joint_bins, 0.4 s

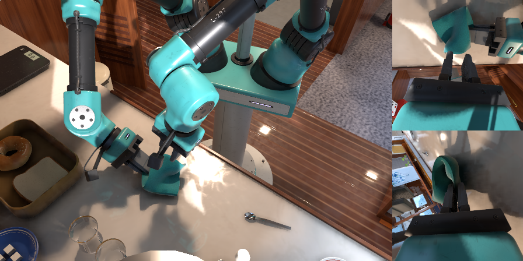R joints -3 43 92 47 51 -36, 633 -90 35, 5 82 -58, 12 -58 -81, 6. L joints -28 41 90 -5 53 15, 623 -20 126, -1 -26 -97, -28 -93 25, 22. Camera 1033 180 714, -62 -21 -76, -34 94 1

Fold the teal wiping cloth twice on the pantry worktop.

128 128 128 128 128 128 47 128 128 128 128 128 128 58
